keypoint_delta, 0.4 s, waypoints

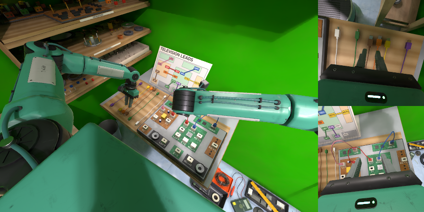R 161 458 372, 40 77 50, 79 0 -62, 55. L -202 629 541, -23 93 -30, -79 1 62, 24. Base. Head 32 50. Camera 707, 0 77 64, 100 0 0

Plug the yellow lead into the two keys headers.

R500500500 L463546542446442434446442434 E500500
